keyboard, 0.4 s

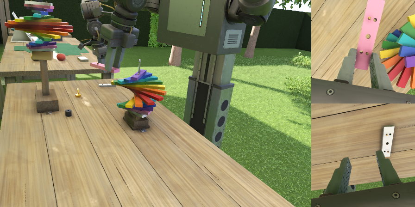R -243 312 1249, 18 98 9, -49 1 87, 42. L -115 172 737, -21 97 15, 59 1 81, 23. Base. Camera 427, 3 36 93, 100 -9 0

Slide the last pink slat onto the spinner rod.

R> a18 f41 w47 i1 e7 l1 L> d32 r25 w60 e27 x23
